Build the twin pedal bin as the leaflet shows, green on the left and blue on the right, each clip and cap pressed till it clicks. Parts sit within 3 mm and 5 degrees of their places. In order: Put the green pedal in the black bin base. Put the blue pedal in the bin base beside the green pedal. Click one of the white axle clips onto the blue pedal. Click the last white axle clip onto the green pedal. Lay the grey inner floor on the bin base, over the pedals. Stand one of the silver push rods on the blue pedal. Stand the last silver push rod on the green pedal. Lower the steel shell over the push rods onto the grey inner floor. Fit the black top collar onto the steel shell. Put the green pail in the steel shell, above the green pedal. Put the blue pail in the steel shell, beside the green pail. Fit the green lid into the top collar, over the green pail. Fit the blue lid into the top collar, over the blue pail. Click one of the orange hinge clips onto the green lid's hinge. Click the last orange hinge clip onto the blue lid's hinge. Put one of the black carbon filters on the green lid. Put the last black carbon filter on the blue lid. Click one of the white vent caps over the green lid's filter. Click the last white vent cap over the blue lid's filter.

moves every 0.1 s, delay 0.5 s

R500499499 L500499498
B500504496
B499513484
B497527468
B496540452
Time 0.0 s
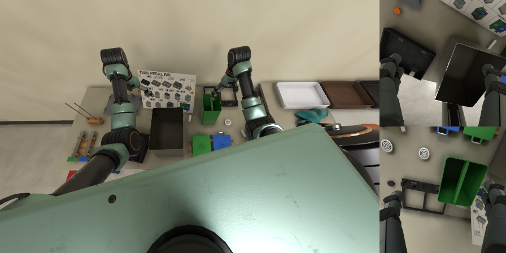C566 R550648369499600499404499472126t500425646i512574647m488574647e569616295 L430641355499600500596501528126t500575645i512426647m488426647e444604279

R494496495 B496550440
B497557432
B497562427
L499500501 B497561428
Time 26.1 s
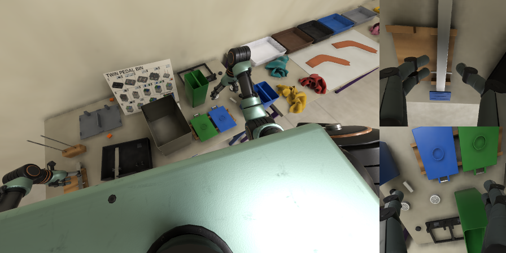C566 R550648369499600499404499472126t500425646i512574647m488574647e570616296 L338693257500600500589500545043t500531645i512470647m488470647e382598200

L502508499
L502514499
L502516499
L502514500
L501509499
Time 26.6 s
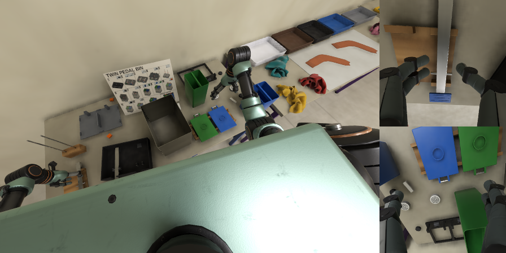C566 R550648369499600499404499472126t500425646i512574647m488574647e570616296 L338694257499600500589501545043t500531645i512470647m488470647e382598200

L501504499
hold
hold
hold
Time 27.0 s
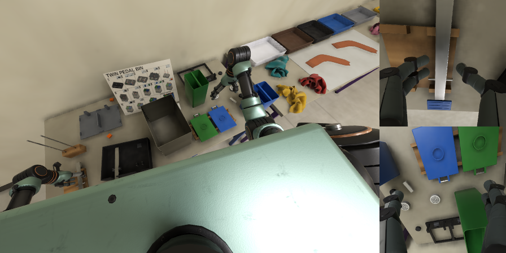C566 R550648369499600499404499472126t500425646i512574647m488574647e570616296 L339700257499600500589500545043t500531645i512470647m488470647e385603204

hold
hold
L500498500
hold
hold
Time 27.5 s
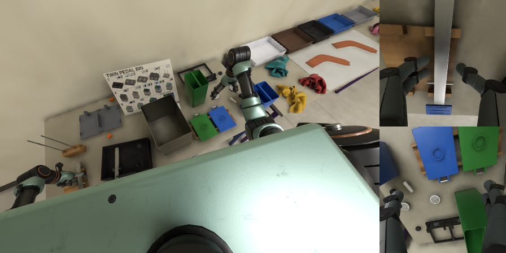C566 R550648369499600499404499472126t500425646i512574647m488574647e570616296 L339702257499600500589501545043t500531645i512470647m488470647e386604204

hold
Lt500495500i500505500m500505500
hold
Lt500495500i500505500m500505500
Lt500495500i500505500m500505500
Lt500495500i500505500m500505500
Lt500495500i500505500m500505500
Lt500495500i500505500m500505500
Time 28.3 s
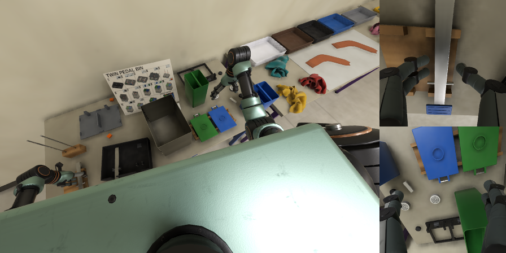C566 R550648369499600499404499472126t500425646i512574647m488574647e570616296 L339702257499600500589501545041t500530645i512471647m488471647e386604205

Lt500495500i500505500m500505500
Lt500495500i500505500m500505500
Lt500499500i500501500m500501500
Lt500491496i500507497m500507497
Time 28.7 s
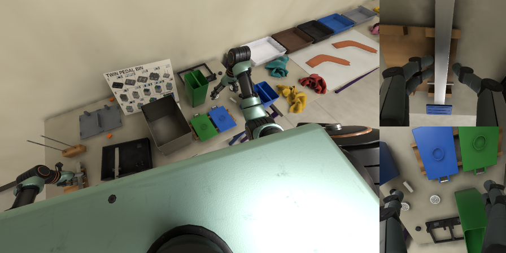C566 R550648369499600499404499472126t500425646i512574647m488574647e570616296 L339702257499600500589501545027t500522645i512479647m488478647e386604205

Lt500483492i500514494m500514494
Lt500477488i500518492m500518492
Lt500478489i500517493
Li500517493m500518493
